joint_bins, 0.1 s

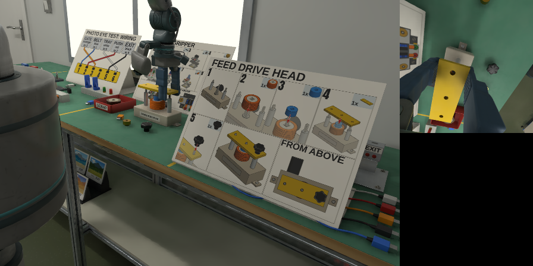R joints -2 47 102 1 30 -89, 582 19 103, 0 0 -100, -100 -1 0, 52. Torso joints 306. Base. Camera -149 -643 364, 77 53 -37, 59 -81 6

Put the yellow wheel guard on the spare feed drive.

128 129 128 128 128 128 120 128 128 128 128
